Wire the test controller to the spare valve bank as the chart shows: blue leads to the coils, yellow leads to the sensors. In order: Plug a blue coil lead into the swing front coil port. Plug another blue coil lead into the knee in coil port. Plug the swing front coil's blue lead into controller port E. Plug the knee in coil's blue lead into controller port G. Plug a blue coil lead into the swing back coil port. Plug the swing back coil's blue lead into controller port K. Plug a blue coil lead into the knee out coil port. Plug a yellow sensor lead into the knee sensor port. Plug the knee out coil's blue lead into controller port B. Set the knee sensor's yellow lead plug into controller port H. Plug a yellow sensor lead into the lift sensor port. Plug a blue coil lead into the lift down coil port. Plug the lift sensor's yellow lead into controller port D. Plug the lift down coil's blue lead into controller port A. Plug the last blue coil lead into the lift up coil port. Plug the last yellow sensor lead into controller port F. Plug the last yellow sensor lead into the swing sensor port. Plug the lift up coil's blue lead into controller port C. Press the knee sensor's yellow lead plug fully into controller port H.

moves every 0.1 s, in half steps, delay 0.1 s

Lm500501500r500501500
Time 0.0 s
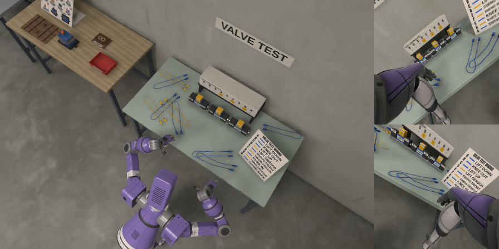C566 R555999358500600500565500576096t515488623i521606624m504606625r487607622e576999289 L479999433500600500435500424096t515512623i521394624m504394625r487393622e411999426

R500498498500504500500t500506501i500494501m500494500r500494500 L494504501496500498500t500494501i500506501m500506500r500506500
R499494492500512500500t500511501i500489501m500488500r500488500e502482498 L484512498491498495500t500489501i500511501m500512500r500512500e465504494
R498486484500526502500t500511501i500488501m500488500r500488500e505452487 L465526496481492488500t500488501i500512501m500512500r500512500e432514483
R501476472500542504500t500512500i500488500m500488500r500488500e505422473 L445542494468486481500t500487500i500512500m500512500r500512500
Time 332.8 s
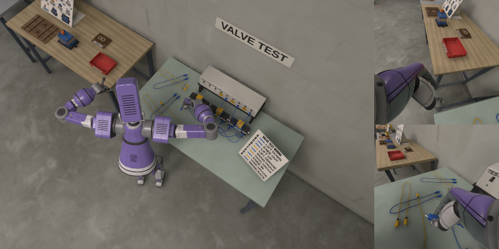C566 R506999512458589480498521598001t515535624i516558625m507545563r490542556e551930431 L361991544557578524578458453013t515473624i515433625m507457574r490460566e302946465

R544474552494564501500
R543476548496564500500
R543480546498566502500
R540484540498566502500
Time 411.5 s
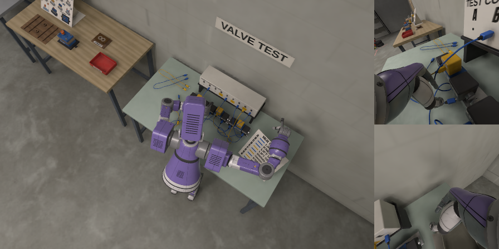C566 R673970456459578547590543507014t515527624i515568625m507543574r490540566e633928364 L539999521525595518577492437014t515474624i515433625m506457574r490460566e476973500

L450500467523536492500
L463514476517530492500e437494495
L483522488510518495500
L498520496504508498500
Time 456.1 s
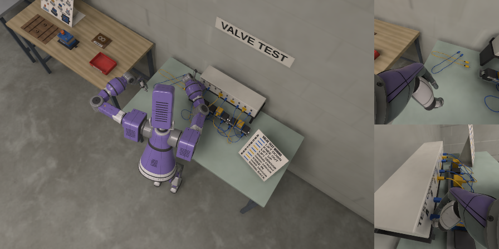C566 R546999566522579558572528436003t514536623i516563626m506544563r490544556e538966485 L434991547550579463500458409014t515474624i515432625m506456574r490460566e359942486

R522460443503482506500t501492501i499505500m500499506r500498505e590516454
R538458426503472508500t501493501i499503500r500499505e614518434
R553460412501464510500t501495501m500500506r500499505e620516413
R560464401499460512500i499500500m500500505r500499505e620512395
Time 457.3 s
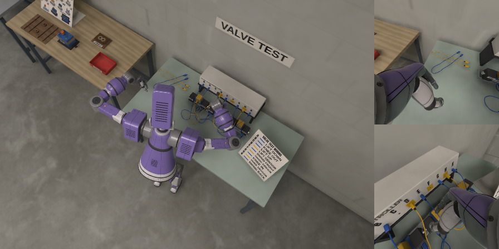C566 R574989511466578553590543495014t515526624i515568625m506543574r490540566e592962419 L434991547550579463500458409014t515474624i515432625m506456574r490460566e358942485

R509508429498484500500
R503508453498492500500
R501506476
R501502492500498500500
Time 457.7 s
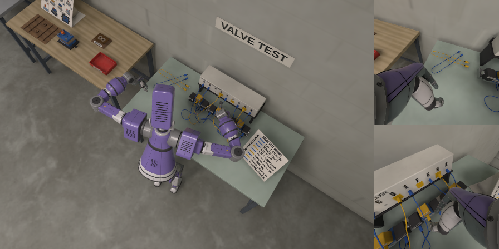C566 R577991495460578547590543506014t515526624i515568625m506543574r490540566e594947398 L434991547550579463500458409014t515474624i515432625m506456574r490460566e358942485

hold
R500500500
hold
B500498496
B500495485
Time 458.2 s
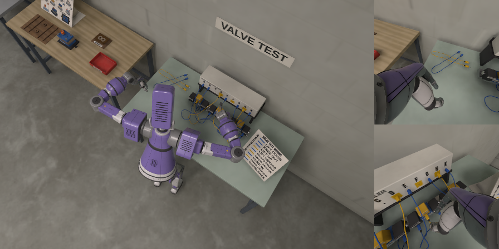C566 R577991494459578547590543507014t515526624i515568625m506543574r490540566e594945397 L434991547550579463500458409014t515474624i515432625m506456574r490460566e359942486

B499491471
B499487456
B498483444
B498480434
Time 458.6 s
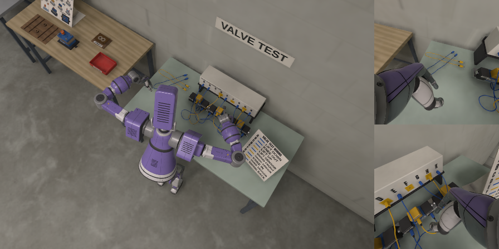C566 R585991485463578550590543500014t515526624i515568625m506543574r490540566e594945386 L446991548547579460493458410014t515474624i515432625m506456574r490460566e367942492

B498478428
B498477425
B497477426
B497477427
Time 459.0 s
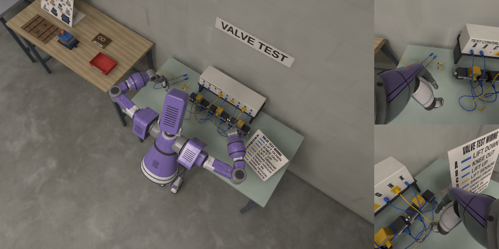C566 R603991456474578557589543482014t515526624i515568625m506543574r490540566e593945357 L480991545537579451475458413014t515474624i515432625m506456574r490460566e391942507

R500500498 B498480436
B498483445
B499487455
B499491468
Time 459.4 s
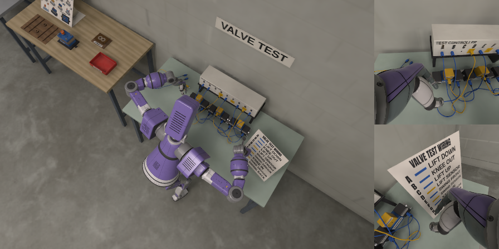C566 R615991424485578561583543465014t515526624i515568625m506543574r490540566e585945330 L512991536527579445458458419014t515474624i515432625m506456574r490460566e417942516

B500495483
hold
hold
hold
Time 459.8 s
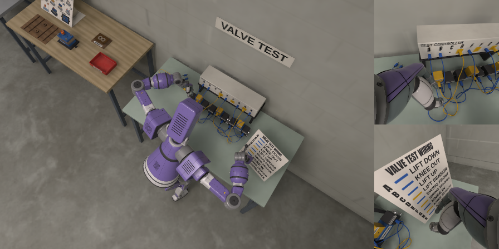C566 R617991414489578561581543460014t515526624i515568625m506543574r490540566e582945322 L521991532524579443453458422014t515474624i515432625m506456574r490460566e425942518

hold
hold
L497506510502496500500
L491514527504488498500
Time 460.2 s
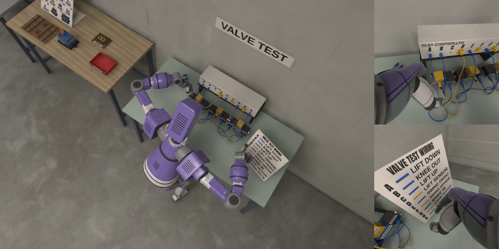C566 R617991414489578561581543460014t515526624i515568625m506543574r490540566e582945322 L521991533524579443454458422014t515474624i515432625m506456574r490460566e425942518

L486528554510478497500
L480540575514468497500
L475548585516462496500
L469552592518458496500
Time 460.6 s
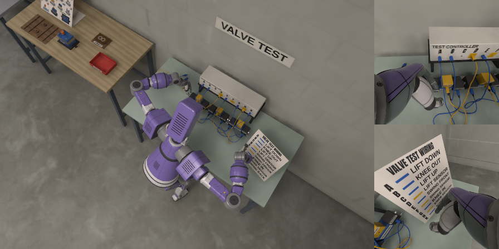C566 R617991414489578561581543460014t515526624i515568625m506543574r490540566e582945322 L518996543533581452465463414014t515474624i515432625m506456574r490460566e423942517

L470554596520456498500
L472552593520456500500
L474556597518456502500
L474558597519456504500
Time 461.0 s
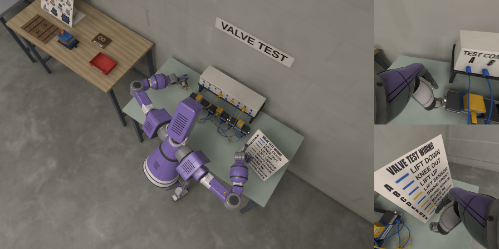C566 R617991414489578561581543460014t515526624i515568625m506543574r490540566e582945322 L513999563545586475492475403014t515474624i515432625m506456574r490460566e423943517

L472560599519456504500
L474560599519456506500
L480560595519456506500
L485560588517460508500e566544519
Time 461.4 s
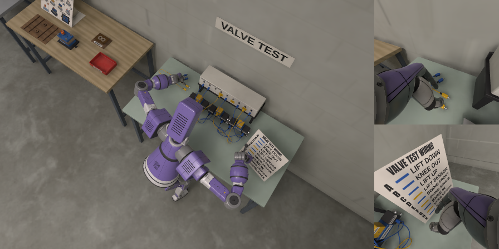C566 R617991414489578561581543460014t515526624i515568625m506543574r490540566e582945322 L507999585547588499523487403014t515474624i515432625m506456574r490460566e431950521

L488558574515466508500e568540517
L492552561511472507500
L498544538506482503500
L502530520504490502500
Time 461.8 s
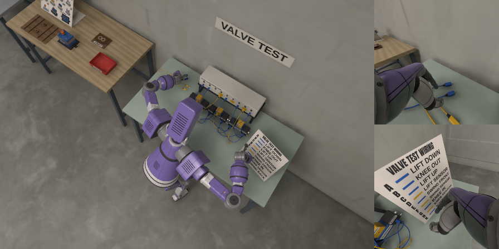C566 R617991415489578561581543460014t515526624i515568625m506543574r490540566e582945322 L504999601540590518546498411014t515474624i515432625m506456574r490460566e444958524

L503516510
hold
hold
hold
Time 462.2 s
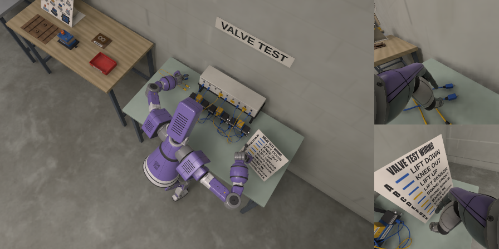C566 R617991414489578561581543460014t515526624i515568625m506543574r490540566e582945322 L504999604539590521550499413014t515474624i515432625m506456574r490460566e448962524

L506506503500502500500
L513512509500504500500
L522520516500506500500
L526526519500508502500
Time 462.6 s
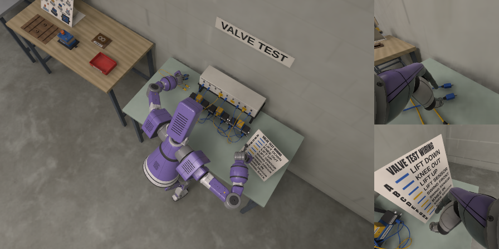C566 R617991414489578561581543460014t515526624i515568625m506543574r490540566e582945322 L506999606539590521548499412014t515474624i515432625m506456574r490460566e450963524

L530530519502508500500
L528532517502506500500
L519532512500504500500
L513528507
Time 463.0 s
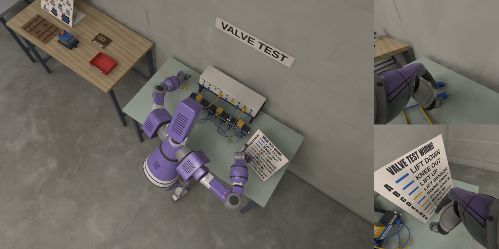C566 R617991414489578561581543460014t515526624i515568625m506543574r490540566e582945322 L512999609540590519543500410014t515474624i515432625m506456574r490460566e460968524

L506522503502502500500
L504516502
hold
hold
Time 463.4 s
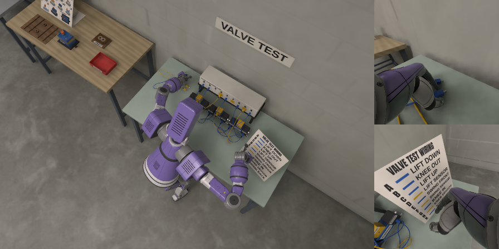C566 R617991414489578561581543460014t515526624i515568625m506543574r490540566e582945322 L513999610540590519542500409014t515474624i515432625m506456574r490460566e466971523

L500502500t500499501i500502500
Lt500496500i501505499
Lt501487497i502514496m500500498r500500498
Lt502479493i503521493m500500497r500500497
Lt499500500i499498501m500500501r500500501
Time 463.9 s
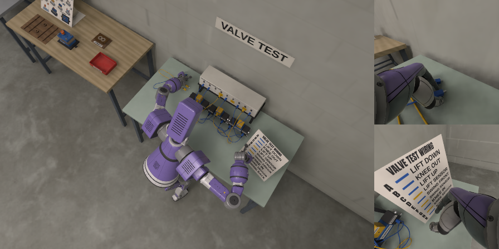C566 R617991414489578561581543460014t515526624i515568625m506543574r490540566e582945322 L513999610540590519542500409007t516470624i516438624m506456574r490460565e466971523

L500500500t499502501i499497501m500500502r500500502
Lt500494498i501506498m500500499r500499500
Lt502484495i503516495m500500497r500500497
Lt500491498i501508498r500500497
